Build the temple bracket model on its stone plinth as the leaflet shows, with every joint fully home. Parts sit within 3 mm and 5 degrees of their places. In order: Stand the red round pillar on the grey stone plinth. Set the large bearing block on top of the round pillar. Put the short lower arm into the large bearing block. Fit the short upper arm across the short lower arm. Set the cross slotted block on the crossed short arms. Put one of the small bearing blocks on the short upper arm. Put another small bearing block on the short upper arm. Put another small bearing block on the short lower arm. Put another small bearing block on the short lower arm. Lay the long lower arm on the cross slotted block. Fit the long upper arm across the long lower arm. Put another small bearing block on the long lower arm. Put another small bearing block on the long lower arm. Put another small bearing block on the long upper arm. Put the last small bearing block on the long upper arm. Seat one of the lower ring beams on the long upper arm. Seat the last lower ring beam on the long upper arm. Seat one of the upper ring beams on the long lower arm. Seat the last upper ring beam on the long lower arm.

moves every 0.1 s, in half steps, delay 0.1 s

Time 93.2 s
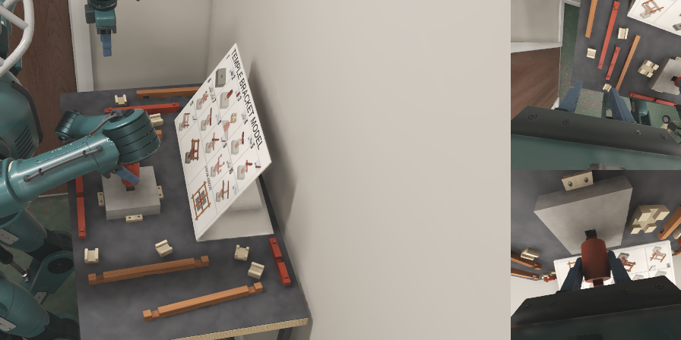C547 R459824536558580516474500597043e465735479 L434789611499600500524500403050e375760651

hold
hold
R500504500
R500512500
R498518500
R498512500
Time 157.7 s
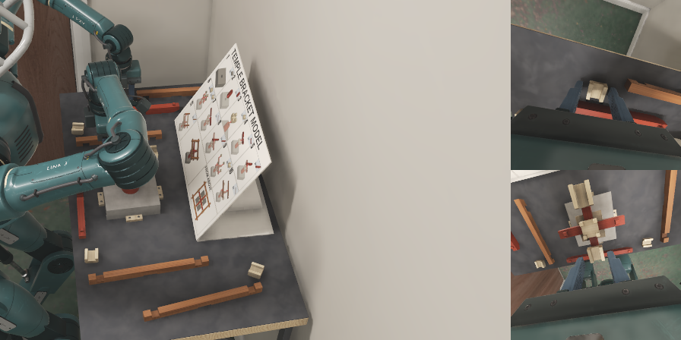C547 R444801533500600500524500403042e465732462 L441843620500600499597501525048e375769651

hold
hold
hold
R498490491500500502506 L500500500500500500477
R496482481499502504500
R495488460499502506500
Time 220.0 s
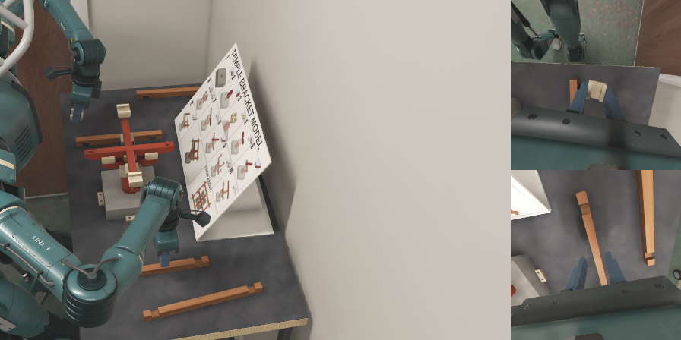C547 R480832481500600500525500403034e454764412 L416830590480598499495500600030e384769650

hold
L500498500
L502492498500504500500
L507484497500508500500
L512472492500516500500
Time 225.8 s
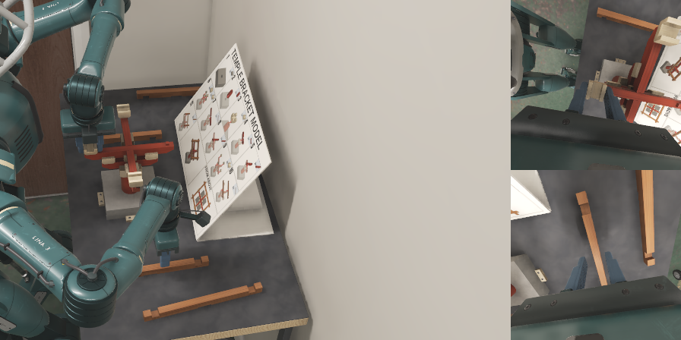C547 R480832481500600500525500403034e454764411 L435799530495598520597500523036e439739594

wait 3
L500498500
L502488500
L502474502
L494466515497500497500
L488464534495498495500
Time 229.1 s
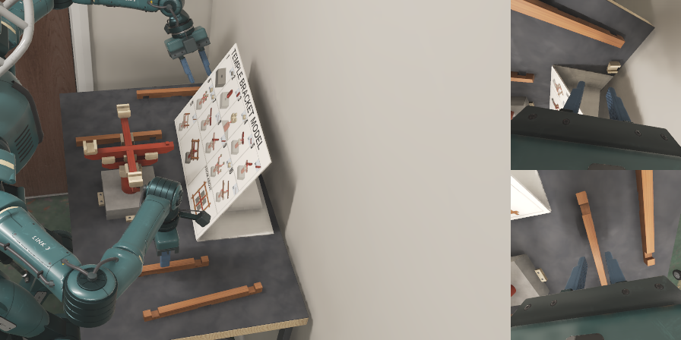C547 R480832481500600500525500403034e454764412 L499820625542584464588473540041e400772645

L571530496492498492500
L552522489494498492500
L536518488495498495500
L521514490497498497500
L512508492498500498500
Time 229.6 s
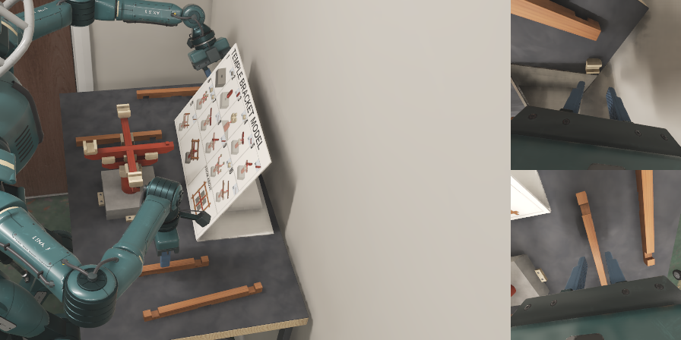C547 R480832481500600500525500403034e454764412 L515828625548578459585470543041e414779636

L505504497498500498500
hold
hold
hold
L500508498
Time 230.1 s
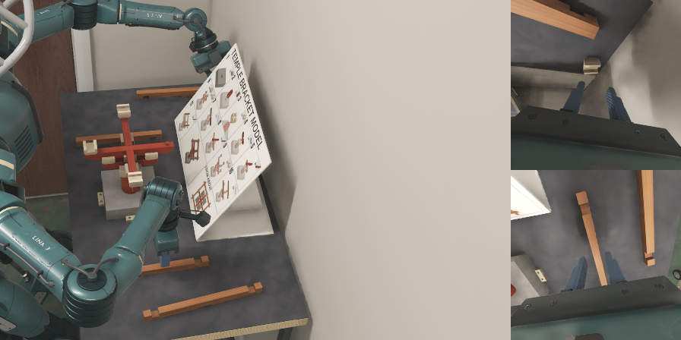C547 R480832481500600500525500403034e454764412 L516829624549577458585470544041e415779636

L500520498
L500532498
L500538500
L498536500
L498530498
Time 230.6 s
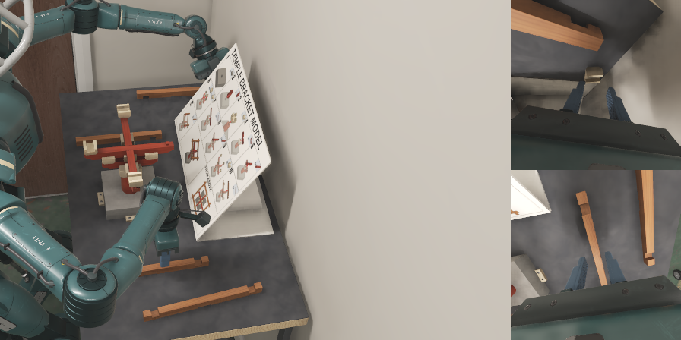C547 R480832481500600500525500403034e454764411 L516836624549577458585470544041e415783634

L500520498
L501514496
L503508497
L502504498
L500502500
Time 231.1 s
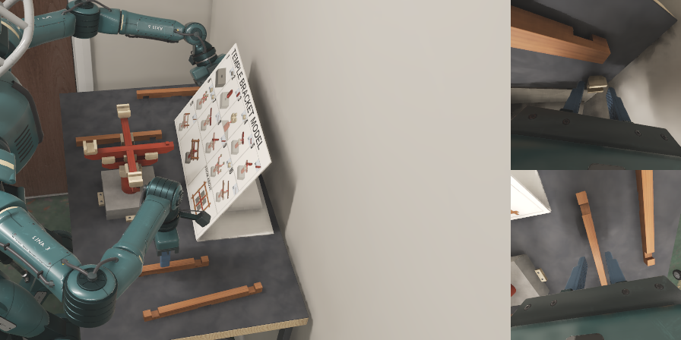C547 R480832481500600500525500403034e454764411 L516840623549577458585470544041e416784633

hold
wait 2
L500500500500498500484
hold
L500500500500500500500
hold
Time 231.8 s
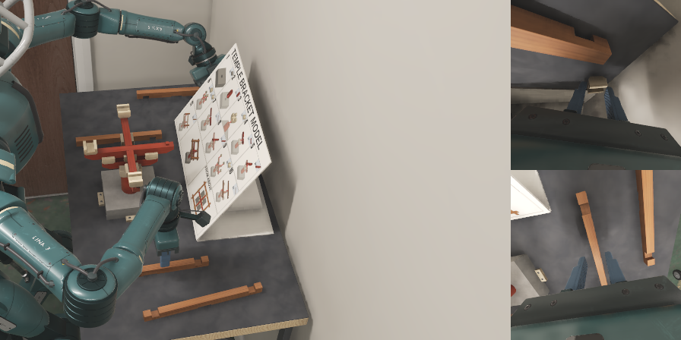C547 R480832481500600500525500403034e454764412 L516840623549577459584470544029e416785633

hold
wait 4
L500492500
L500480500
L502460500
L502446500
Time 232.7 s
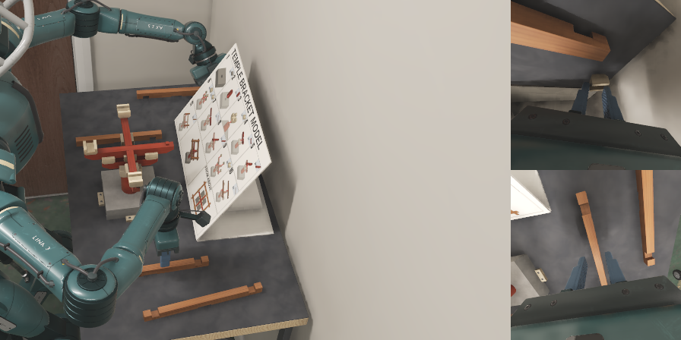C547 R480832481500600500525500403034e454764412 L516838623549577458585470544025e415784634

L500452500
L500466500
L498480500
L498488500
hold
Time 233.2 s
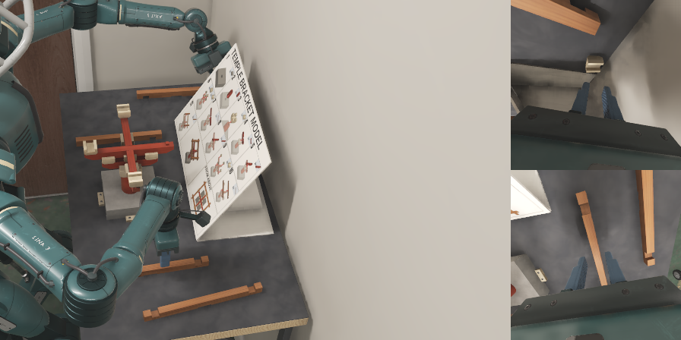C547 R480832481500600500525500403034e454764412 L516828623549577458585470544025e415779636

hold
hold
R498488500500500500516 L495494503502504500516
R496476499 L488490508504506501500
R493458496 L485488511508512502500
R488444491 L483490511509518504500
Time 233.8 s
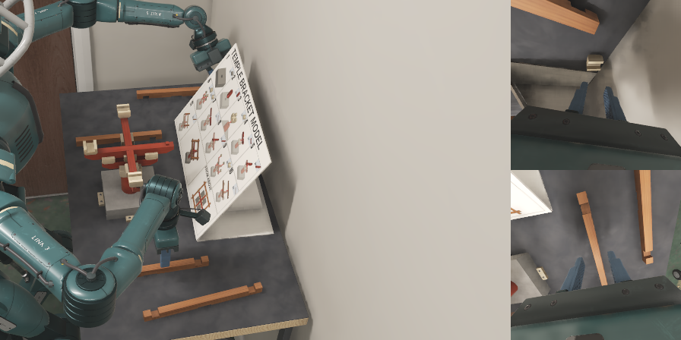C547 R480830481500600500525500403048e454764411 L515826624548577458586470542035e414778636

R485426486 L486492509513524505500
R481416483 L486494509518528504500
R478410479 L488496509518532504500
R477410476 L490496510518532502500
R474414471e473474482 L492496508518532502500
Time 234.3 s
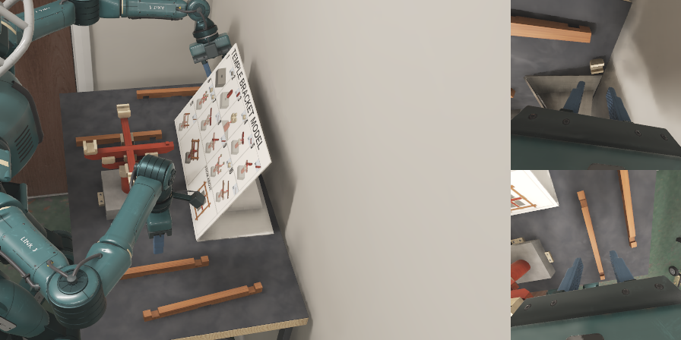C547 R476811478501600501525500403050e449758407 L511824626536584459593469518041e417775635

R470422469e471476481 L492496506520532501500
R470432471e473480484 L490500508521532499500
R473444475 L489502512519530498500
R480464481 L491504512517530496500
R485484484 L494506509517532496500
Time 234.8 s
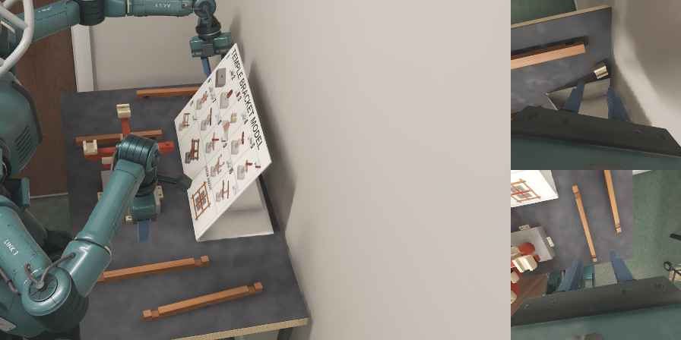C547 R468791470501600501525500403050e442753402 L509824629525590466594468486041e420773632

R490500491 L495508505518532494500
R497506497 L500510502518530494500
R500506500 L504510501518530492500
L507510497516532491500
L509506496517532489500
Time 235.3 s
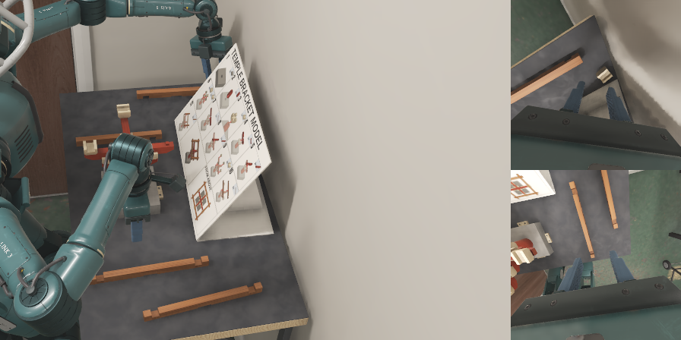C547 R466790468500600500525500403050e440753400 L508826630522594474584468455041e421772631

L512506494515532489500
L512504494515532487500
L512506494513532487500
L514506493511530486500
L517506489511528488500
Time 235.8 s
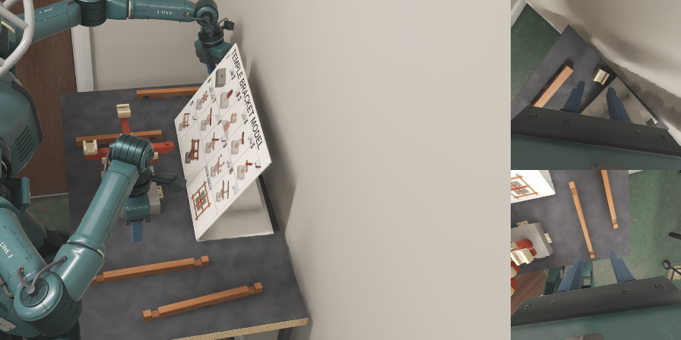C547 R466790468500600500525500403050e440753400 L510827628525595480563469429041e421773631

L519506488509524490500
L519506488506520491500
L517506488504514491500
L515504489504510493500
L512502492503506497500
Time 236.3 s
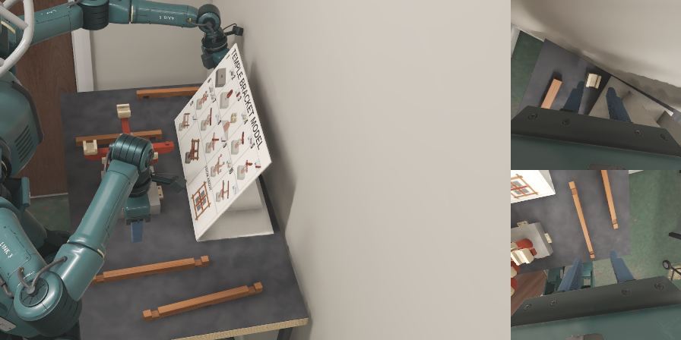C547 R466790468500600500525500403050e440753400 L515829626530594481545469416041e423774629

L509502496
L505502497500502500500
hold
hold
hold
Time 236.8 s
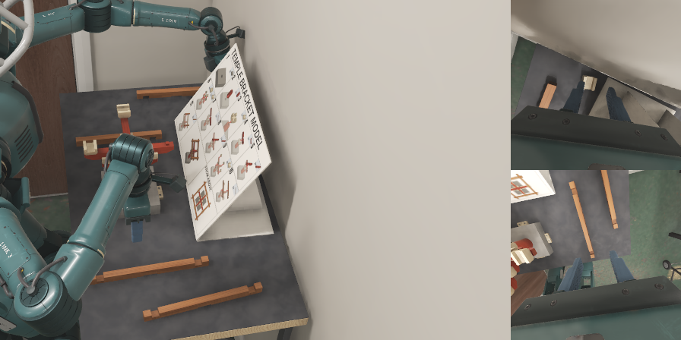C547 R466790468500600500525500403050e440753400 L517830624531593481541469414041e425775628

hold
L500508500
L500520500
L502534498
L500540498
L500536500
L498528502
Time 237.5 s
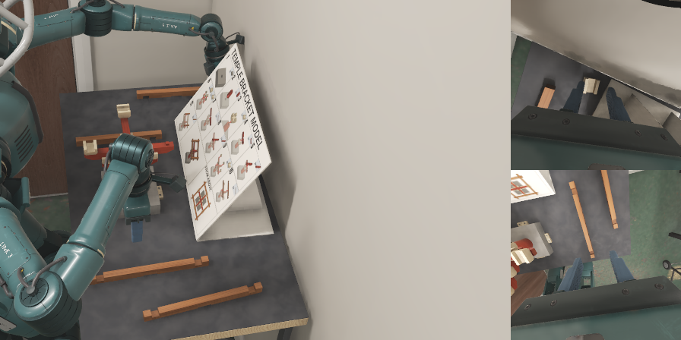C547 R466790468500600500525500403050e440753400 L517836624531593481541469414041e425777626

L498520502
L500514502
L502510500
hold
L500502500
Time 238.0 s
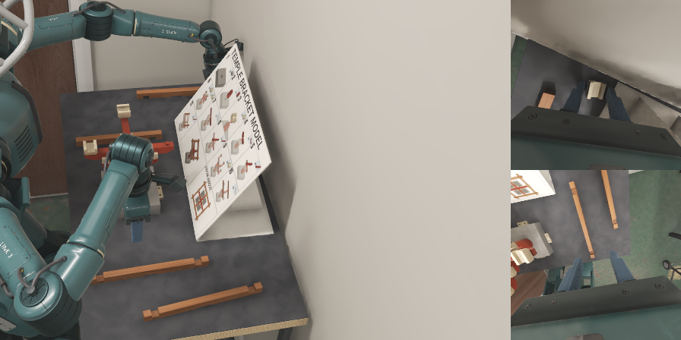C547 R466790468500600500525500403050e440753400 L517841624531593481541469414041e426780625

hold
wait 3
L498500500
hold
hold
hold
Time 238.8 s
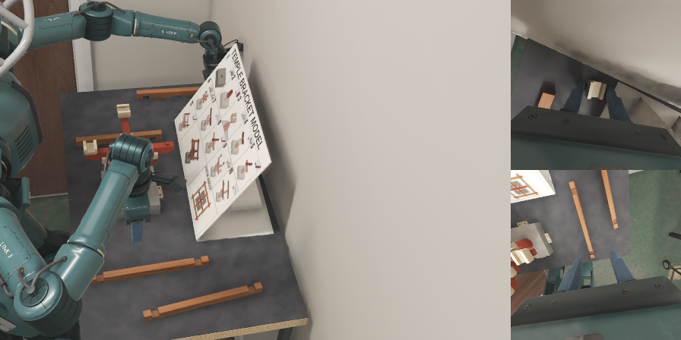C547 R466790468500600500525500403050e440753400 L516841624531593481541469414041e425780626

L500500500500498500484
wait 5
L500500500500500500490
hold
hold
hold
L500496500
L500488500
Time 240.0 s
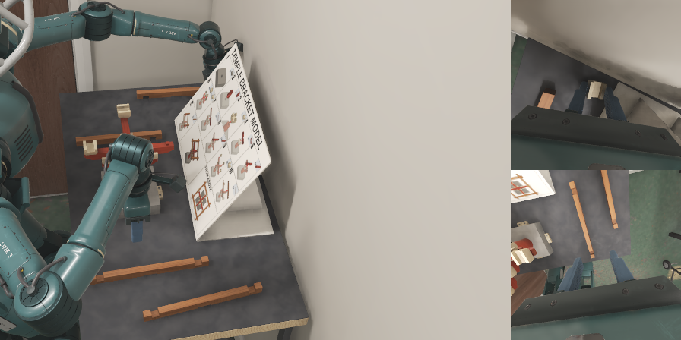C547 R466790468500600500525500403050e440753400 L516841624531593482542469415032e425780626

L500472500
L500454500
L498448500
L497458497e493472511
L499472496
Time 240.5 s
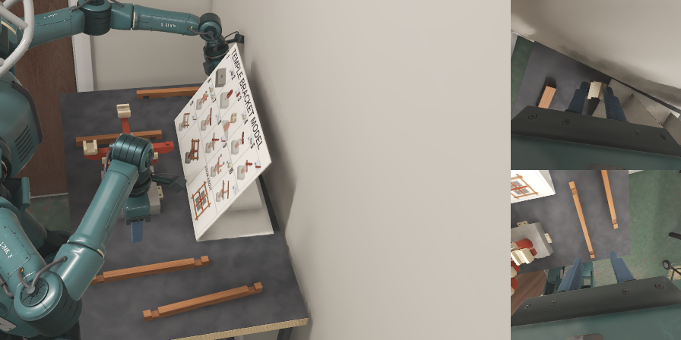C547 R466790468500600500525500403050e440753400 L516833624531593482542469415032e424776628

L500484498
L500492500
hold
hold
L500500500
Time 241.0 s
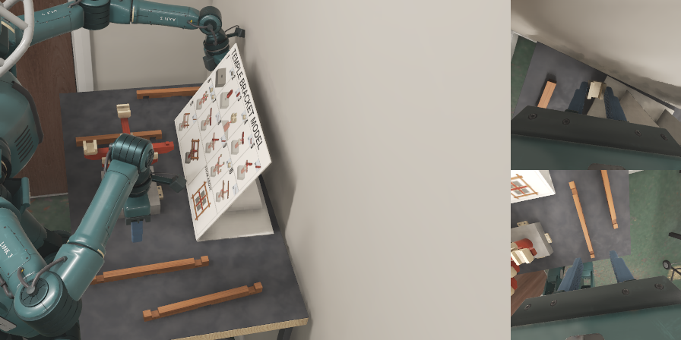C547 R466790468500600500525500403050e440754400 L516829624531593482542469415032e424773629

hold
L496496501500498500500
L485490505500494500500
L469480509500490500500
L453470510500486500500
L439458507500482500500
L426448501500474500500
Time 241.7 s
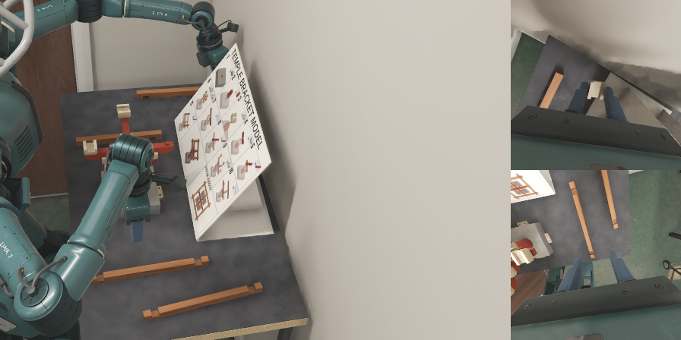C547 R466790468500600500525500403050e440754400 L510825625532593484548470417032e417771635

L420440492500468500500
L417436479500466502500
L424432464500464502500
L436434448500464502500
L450436433500464502500
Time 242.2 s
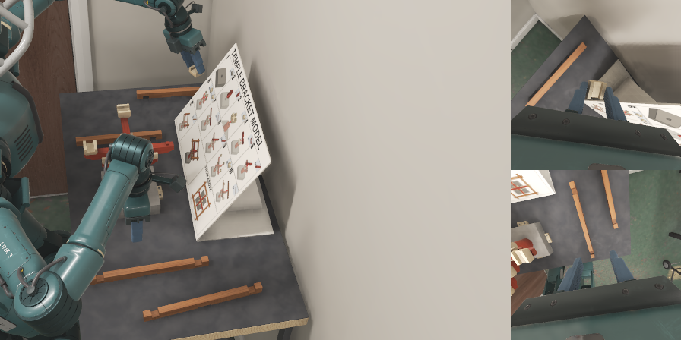C547 R466790468500600500525500403050e440754400 L491809621536593494568469434032e399764646

L463440422498464502500
L473446412498464500500
L480454407500464500500
L485458402500466500500
L492460402500466502500e570458452
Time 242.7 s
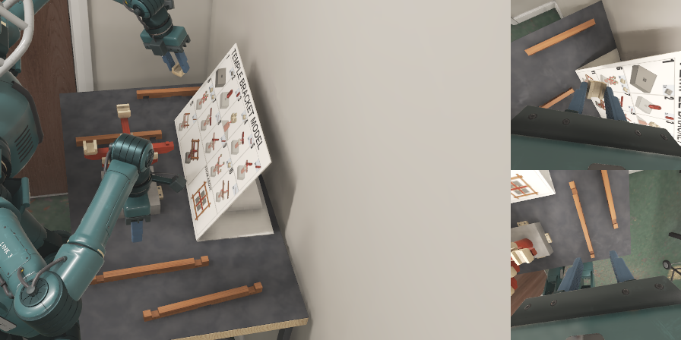C547 R466790468500600500525500403050e440754400 L481795601536593505586469459032e402757644

L495466398500464502500
L495474394500464500500
L492480391500464500500
L490482391500464500500
L490486393498466500500e564466410
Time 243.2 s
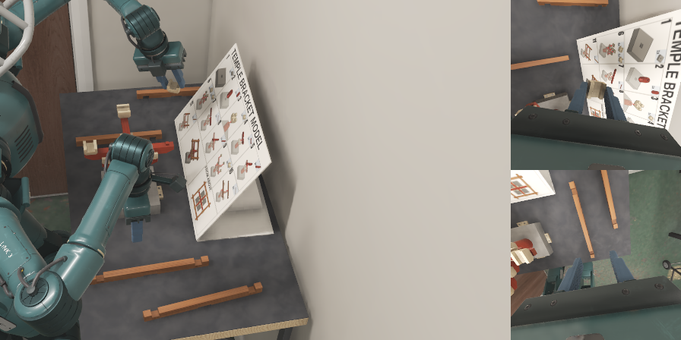C547 R466790468500600500525500403050e440753400 L480787575532593516595470488032e422748628

L492496400498468500500e547454410
L493506412500472500500e538460416
R500500500 L495512425500476500500
L493518441498482500500
L495522458498488500500
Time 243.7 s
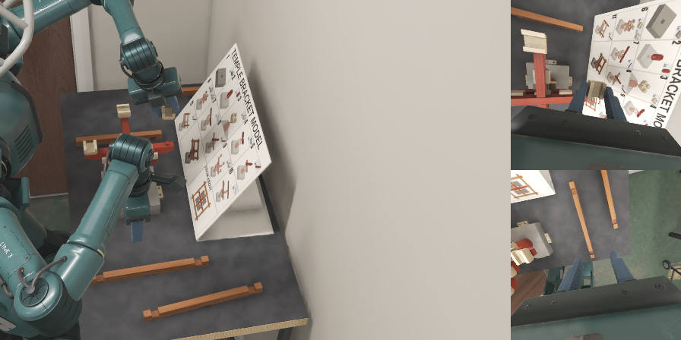C547 R466790468500600500525500403050e440753400 L478786550526593525594470514032e435739606

L497520477
L498518491500498500500
L498514502500496500500
L499510504500494500500
L500506502500492500500
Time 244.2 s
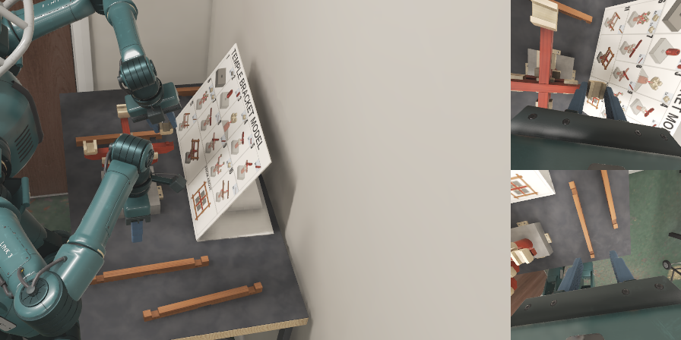C547 R466790468500600500525500403050e440753400 L477791544525593526593470520032e438741601

hold
hold
hold
L501502496
L506510483
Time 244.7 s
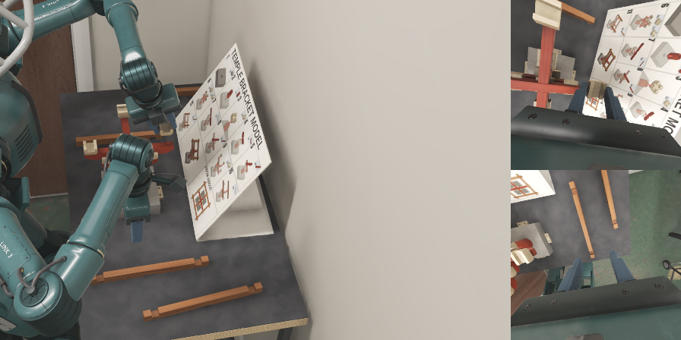C547 R466790468500600500525500403050e440753400 L477792545524593527592470523032e438741601

L511516472
L508516473
hold
L501502496
hold
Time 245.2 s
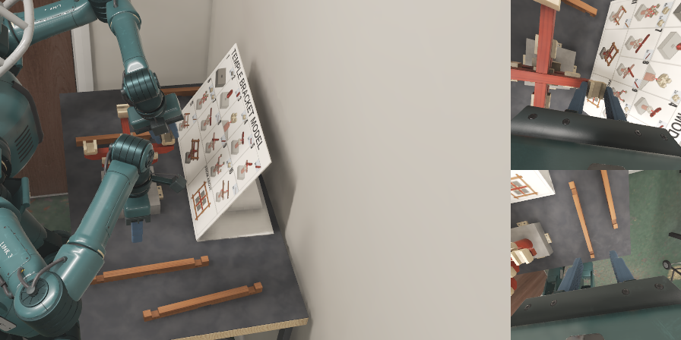C547 R466790468500600500525500403050e440753400 L478795540524593527592470523032e440742596

hold
L500500500
L500506502
L500508502
L500506500
hold
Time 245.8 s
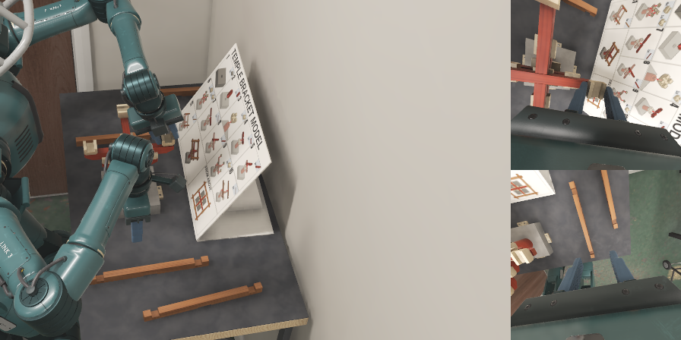C547 R466790468500600500525500403050e440753400 L478796540524593527592470523032e440743596

hold
hold
L500504500
L500506500
L500506500
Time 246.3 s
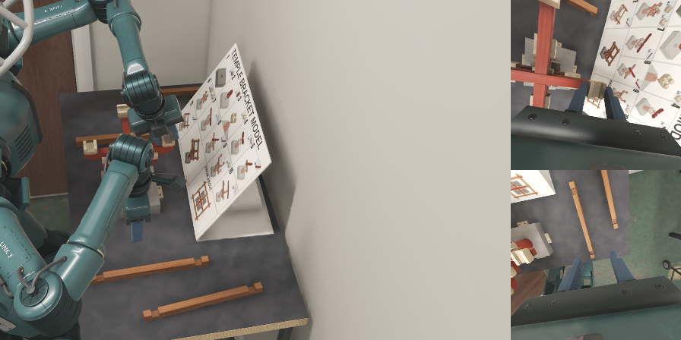C547 R466790468500600500525500403050e440753400 L478796540524593527592470523032e440743596

hold
hold
hold
R507498506500500500484 L500500500500500500514
R514500511 L500500500500500500506
R520518519
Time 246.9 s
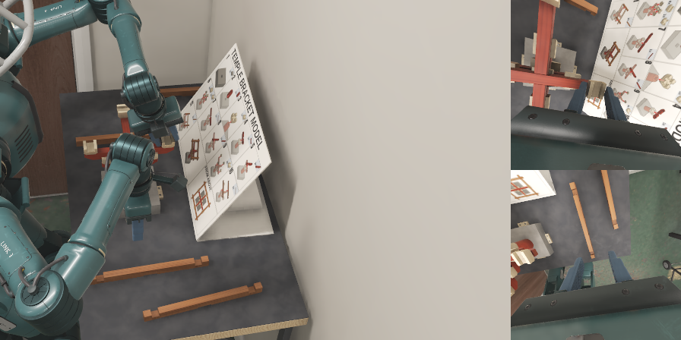C547 R467790469500600500525500403041e440753400 L478797540524593527592470523037e440743596

R525540524 L500498500
R529562525 L500488500
R529576525 L499474504
R529588527500500500500 L498462516500492502500e486466507
R526592529 L501458533500484502500e480460516
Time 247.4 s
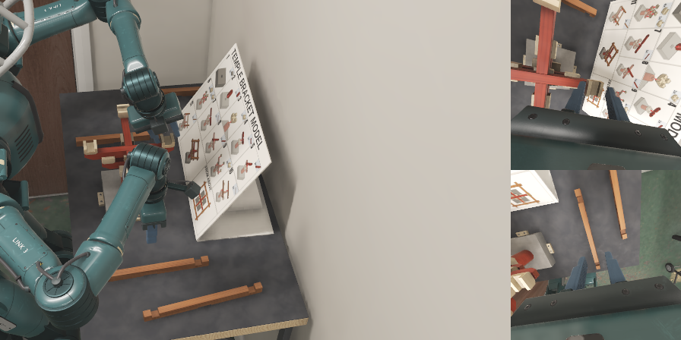C547 R474804475500600500525500403034e446755405 L478793540524593527592470524038e440742596

R521592525 L502464564499476504500e475472537
R517588522 L501474593497468505500e467478556
R514578518 L506482610496462507500e461478563
R514564511 L509484615496462507500e463488561
R509546506 L508488610496462507500e466500558
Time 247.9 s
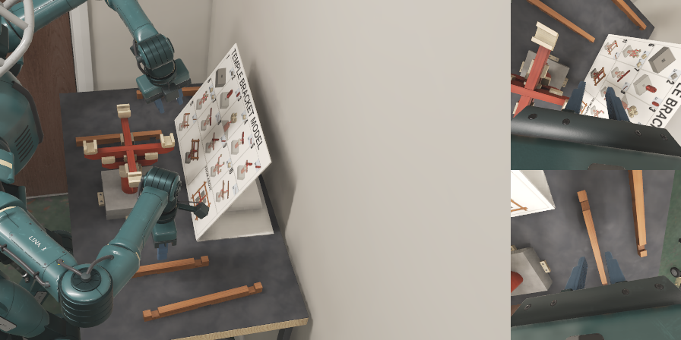C547 R479826481500600500525500403034e453762410 L479786561512595529584475548038e432734607

R503534503 L505492606496462507500e468504552
R502520500 L505494604497464505500e466492541
R502512500 L509496605497464505500e467492538
L508502609495462505500e471504538
L508510610495462505500
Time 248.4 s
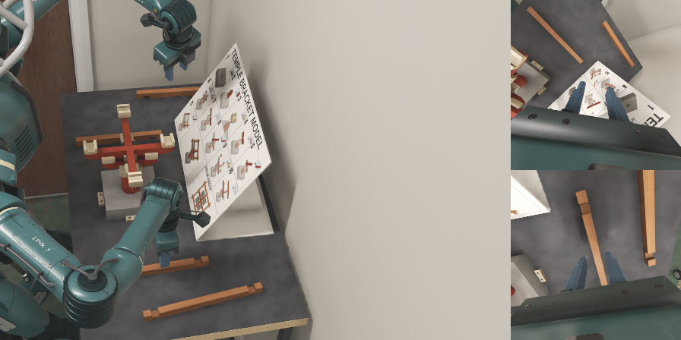C547 R480833481500600500525500403034e454765412 L480784589497596527565482574038e423734619

L506516608495462505500
L507522606495462505500
L507532602493462503500
L508544598493462503500
L507560588493462503500
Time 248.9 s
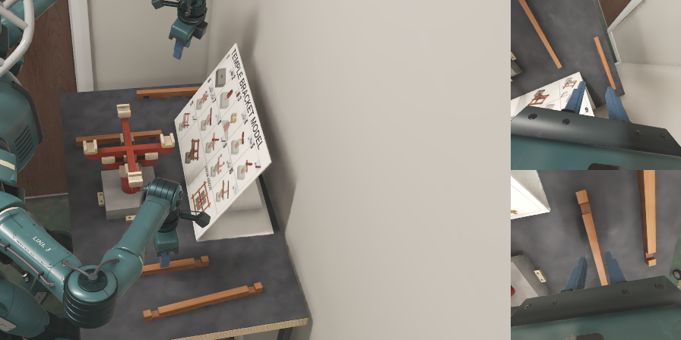C547 R480833481500600500525500403034e454765412 L482790617486597517536489593038e418740628

L504574573494462501500
L503584558494462501500
L504592546494464501500
L503596533494464501500
L499594520494468499500
